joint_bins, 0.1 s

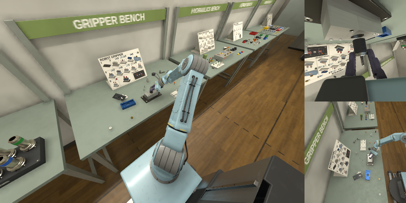R joints 63 49 27 94 29 58 42, 552 -296 96, 56 56 -61, -71 71 0, 27. Torso joints 455. Base. Camera 3 135 662, 54 -42 -73, -62 -78 0

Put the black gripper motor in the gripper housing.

128 129 128 128 128 128 128 4 128 128 128 128
